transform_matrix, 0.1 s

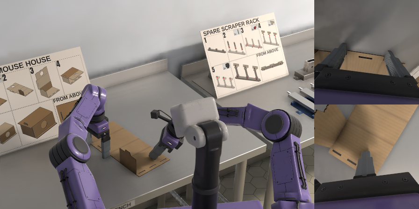R 574 55 820, 15 53 -83, 96 -27 0, 0. L 650 248 812, 0 0 -100, 82 57 0, 94. Base. Camera -858 234 1916, 84 -11 -53, -13 -99 0
right matrix: 0.229 0.962 0.150 0.574 0.801 -0.274 0.532 0.055 0.553 -0.002 -0.833 0.820; gripper: 0.000
left matrix: -0.567 0.824 -0.001 0.650 0.824 0.567 0.000 0.248 0.001 -0.001 -1.000 0.812; gripper: 0.094
base: 0.000 0.000 0.000

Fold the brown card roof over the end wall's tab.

right matrix: 0.232 0.962 0.145 0.575 0.805 -0.274 0.527 0.055 0.547 -0.006 -0.837 0.814
left matrix: -0.568 0.823 -0.004 0.652 0.823 0.568 -0.001 0.248 0.002 -0.003 -1.000 0.810; gripper: 0.084
